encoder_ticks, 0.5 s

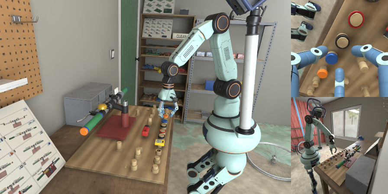R joints -32 8 123 -6 42 36, 313 198 981, 0 1 -100, 100 0 0, 46, tips 0 -31 147, 27 16 147, -27 15 147. Torso joints 267. Base. Camera 258 1145 1410, 17 -93 -34, -98 -20 5
1687,2137,3447,1975,2525,2457,46,0,-31,147,27,16,147,-27,15,147,267,0,0,2048

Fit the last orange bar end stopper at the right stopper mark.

1686,2137,3446,1975,2526,2458,46,0,-31,147,27,16,147,-27,15,147,267,0,-56,2046
